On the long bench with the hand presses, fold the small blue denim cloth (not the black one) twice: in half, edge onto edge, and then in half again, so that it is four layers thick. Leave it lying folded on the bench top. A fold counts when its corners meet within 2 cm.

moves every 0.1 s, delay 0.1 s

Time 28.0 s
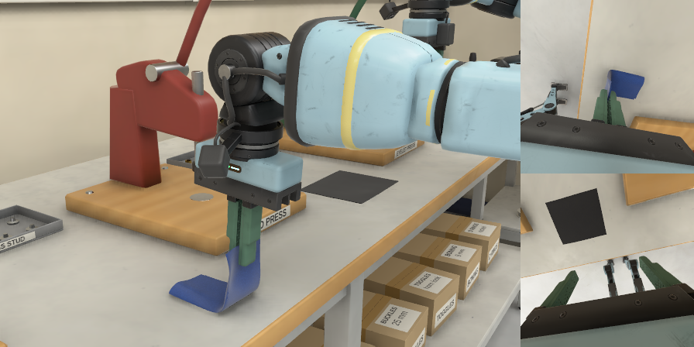C517 R572541519499600500558501581110e624496575 L492568406494600504419493558003e562521362

L489502507492500488500e470452544
L486503508490500486500e465463559
L484504510489501485500e463476569
L489504509492501490500e476491549
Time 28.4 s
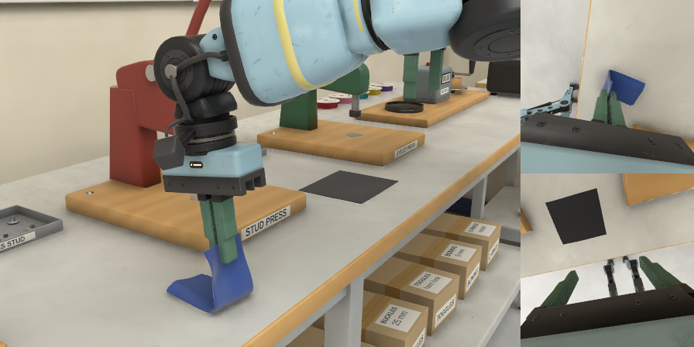C517 R572541519499600500558501581110e624496575 L487569410514599490420517557003e550497381

hold
hold
hold
hold
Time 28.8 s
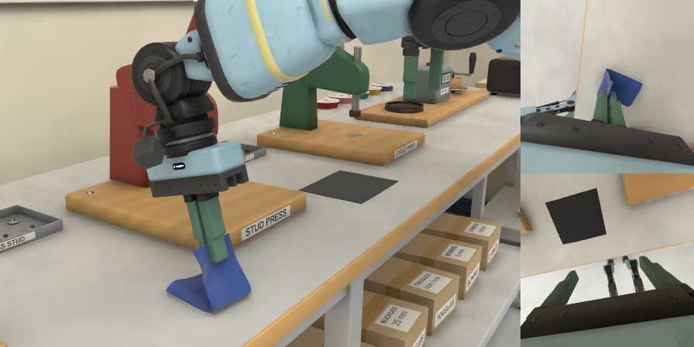C517 R572541519499600500558501581110e624495575 L485570412519597486421524557003e544495394

L492507505495506494500
L486515508490512488500
L486519511488510487500
L489517509489504489500
